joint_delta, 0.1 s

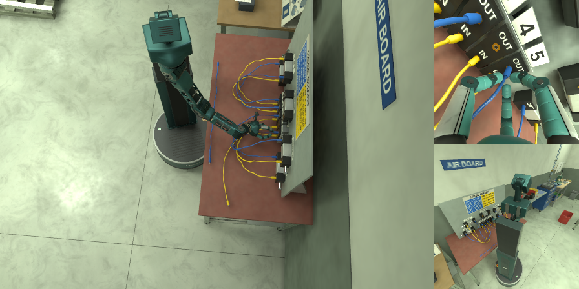R joints -46 20 59 58 -64 -8, 368 506 112, 31 90 -32, 87 -13 47, 16, tips 0 -17 152, 14 8 152, -14 8 152. Torso joints 799. Base. Camera 973 -48 2122, -29 10 -95, 25 97 3

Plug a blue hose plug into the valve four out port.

R503489522496492508503t500499500i501501500m499501500 B500500500
